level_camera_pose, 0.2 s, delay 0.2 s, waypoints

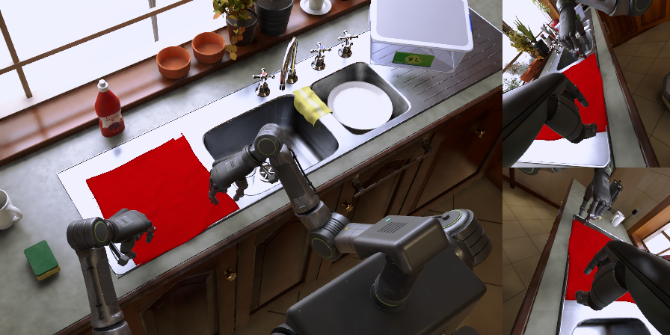R -21 1468 958, -4 100 -2, -97 -5 -25, 25, tips 18 26 148, 18 86 149, 8 52 89, -12 48 79, -26 46 71. L -250 1468 800, 3 100 3, -62 4 -78, 25, tips 18 -25 148, 18 -85 149, 7 -52 88, -12 -48 78, -25 -46 71. Camera 1675, 3 81 59, 100 -4 0
R495867490496600498403495475025t500500500i500500500m500500500r500500500l500500500 L438867450503600503438504422025t500500500i500500500m500500500r500500500l500500500

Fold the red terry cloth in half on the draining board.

R494876488497600499403497475025t500501500i500499500 L440876450501600501437501423025l501500500
